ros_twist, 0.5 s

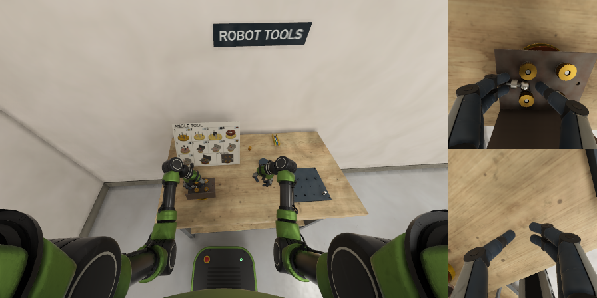R 502 -218 78, 0 0 -100, -40 -92 0, 23, tips 0 -20 146, 12 20 147, -12 20 147. L 479 168 67, 0 0 -100, 3 -100 0, 42, tips 0 30 145, 12 -29 146, -12 -29 146. Base. Head 0 52. Camera 109 0 887, 62 0 -79, 0 -100 0

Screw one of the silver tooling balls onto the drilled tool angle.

right_twist: {linear: {x: 0.000, y: 0.000, z: 0.000}, angular: {x: 0.00, y: 0.00, z: 0.00}}
right_gripper: {position: 0.023}
right_thumb: {thumb_x: 0.000, thumb_y: 0.000, thumb_z: 0.000}
right_index: {index_x: 0.000, index_y: 0.000, index_z: 0.000}
right_middle: {middle_x: 0.000, middle_y: 0.000, middle_z: 0.000}
left_twist: {linear: {x: 0.000, y: 0.000, z: 0.000}, angular: {x: 0.00, y: 0.00, z: 0.00}}
left_gripper: {position: 0.031}
left_thumb: {thumb_x: 0.000, thumb_y: -0.013, thumb_z: 0.001}
left_index: {index_x: 0.000, index_y: 0.009, index_z: 0.000}
left_middle: {middle_x: 0.000, middle_y: 0.009, middle_z: 0.000}
cmd_vel: {linear: {x: 0.000, y: 0.000}, angular: {z: 0.000}}
head: {pan: 0.00, tilt: 0.00}
